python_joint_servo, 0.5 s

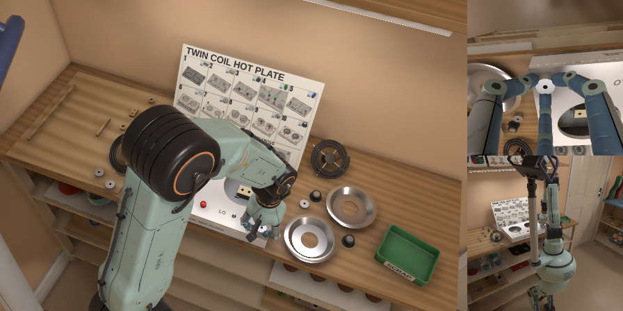R joints 26 9 128 6 35 -87, 315 -159 78, 1 0 -100, 57 82 0, 21, tips 0 -18 147, 16 9 146, -16 10 147. Torso joints 275. Base. Camera -177 -218 1030, 57 17 -80, 35 -94 5
arm.servo_j([0.458, 0.162, 2.235, 0.112, 0.617, -1.511])
arm.gripper.move(0.021)
arm.move_thumb(0.000, -0.018, 0.147)
arm.move_index(0.016, 0.009, 0.146)
arm.move_middle(-0.016, 0.010, 0.147)
torso.move(0.275)
base.move(0.000, 0.000, 0.000)

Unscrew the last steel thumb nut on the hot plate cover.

arm.servo_j([0.453, 0.159, 2.234, 0.098, 0.619, -2.656])
arm.gripper.move(0.006)
arm.move_thumb(0.000, -0.001, 0.138)
arm.move_index(-0.003, -0.002, 0.135)
arm.move_middle(0.004, -0.003, 0.135)
